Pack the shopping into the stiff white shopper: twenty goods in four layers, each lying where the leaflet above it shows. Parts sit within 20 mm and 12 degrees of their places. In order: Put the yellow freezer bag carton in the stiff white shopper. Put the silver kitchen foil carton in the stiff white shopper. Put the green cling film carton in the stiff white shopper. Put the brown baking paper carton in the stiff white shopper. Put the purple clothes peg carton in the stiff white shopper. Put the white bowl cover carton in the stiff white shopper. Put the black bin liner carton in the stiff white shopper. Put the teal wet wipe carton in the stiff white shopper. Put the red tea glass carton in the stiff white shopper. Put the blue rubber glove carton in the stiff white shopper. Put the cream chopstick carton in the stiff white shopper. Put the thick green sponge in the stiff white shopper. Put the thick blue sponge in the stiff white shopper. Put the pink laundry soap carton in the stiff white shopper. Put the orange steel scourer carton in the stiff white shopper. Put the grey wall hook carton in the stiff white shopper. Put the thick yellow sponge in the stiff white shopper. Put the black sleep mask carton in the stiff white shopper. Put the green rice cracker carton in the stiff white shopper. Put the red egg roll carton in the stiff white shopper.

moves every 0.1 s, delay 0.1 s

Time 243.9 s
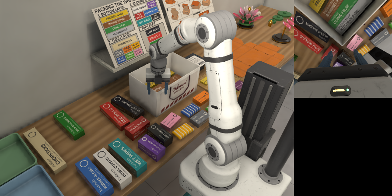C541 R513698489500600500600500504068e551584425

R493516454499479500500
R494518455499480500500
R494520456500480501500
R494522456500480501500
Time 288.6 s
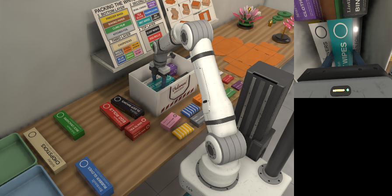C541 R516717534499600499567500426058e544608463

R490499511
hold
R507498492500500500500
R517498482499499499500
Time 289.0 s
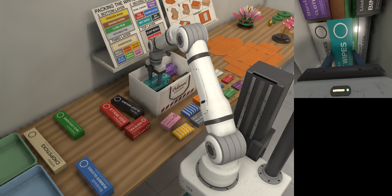C541 R512717538499600499567500426058e542611464

R527500471496500496500
R529504468493500494500
R522510475494500495500
R512513486497500497500
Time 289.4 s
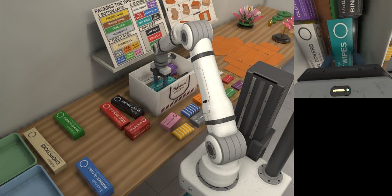C541 R521717529503600494568494427058e545606460

R504511495
R501506499
hold
hold
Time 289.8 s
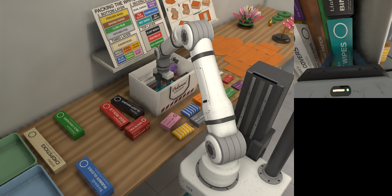C541 R524722525506599492567490427058e546606461

R500499500499500500500
hold
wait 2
R500501500
R500503500500500500515
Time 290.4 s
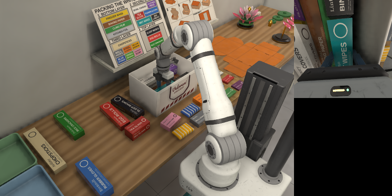C541 R524722525506599491567490427058e546606461

R500503499500500500513
hold
R500501500
R499498500
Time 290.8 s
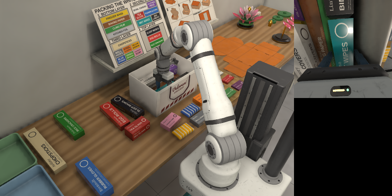C541 R524723525506599492567490427071e545607461

R499491500
R499481500
R498468502
R496458502
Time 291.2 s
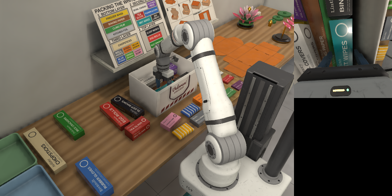C541 R524718525506599491567490427071e546605460

R490452498
R484453490
R478463476501499501500
R474475465
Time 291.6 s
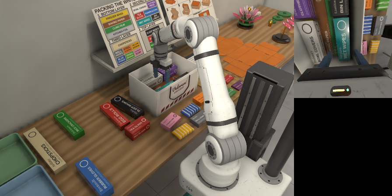C541 R519699523506599492567490427071e547599453

R472487456501499501500
R471496453501499501500
R472504451502499501500
R472507451502499502500
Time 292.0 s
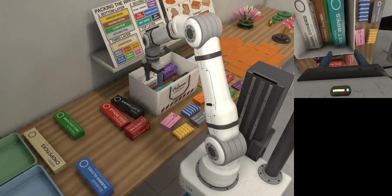C541 R508695506504600494569493428071e545591440

R473512453
R474518455501499502500
R475525458502499502500
R477531460
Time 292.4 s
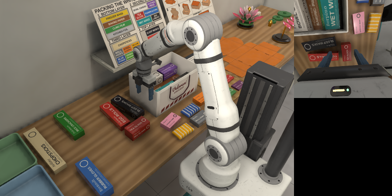C541 R497701487502600497570496428071e543588430

R480538466501499501500
R484541474501499501500
R490534483
R495524490501500502500
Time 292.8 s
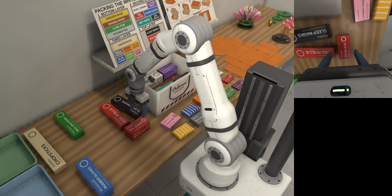C541 R490716474501600499571499429071e535590429

R498513496
R499506498
hold
hold
